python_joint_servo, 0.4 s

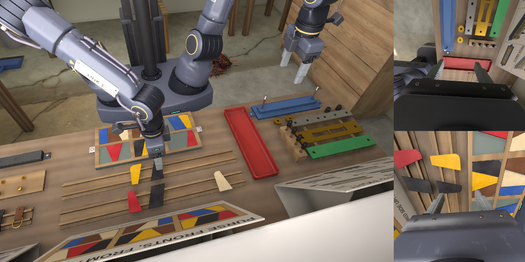R joints -11 38 21 105 -37 56 -35, 412 -43 45, 0 1 -100, -100 -1 0, 75. L joints 17 -4 1 96 -19 82 -105, 339 391 232, 0 0 -100, 100 0 0, 75. Torso joints 379. Camera 847 -46 674, -61 18 -77, 26 97 2
right.servo_j([-0.187, 0.659, 0.374, 1.837, -0.650, 0.974, -0.618])
right.gripper.move(0.075)
left.servo_j([0.302, -0.066, 0.012, 1.674, -0.337, 1.437, -1.832])
left.gripper.move(0.075)
torso.move(0.379)

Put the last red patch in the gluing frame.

right.servo_j([-0.057, 0.705, 0.349, 1.664, -0.652, 1.036, -0.830])
